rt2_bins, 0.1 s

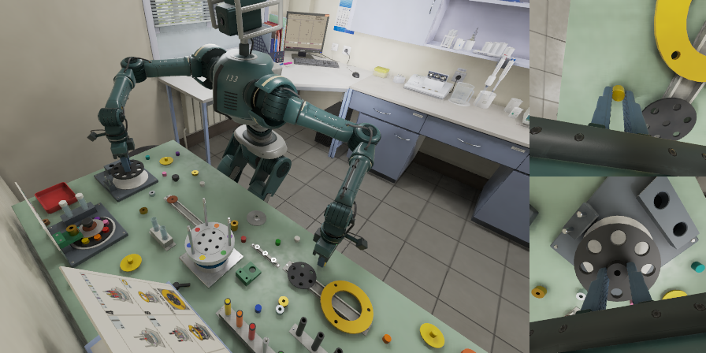R 509 -94 82, 0 0 -100, -33 -94 0, 27. L 152 628 20, 0 1 -100, 97 26 0, 17. Base. Camera 630 855 739, -51 -58 -63, -78 62 7

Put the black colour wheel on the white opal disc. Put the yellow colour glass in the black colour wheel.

0 128 128 127 128 128 128 206 128 128 128 128 128 128 230 128 128 128
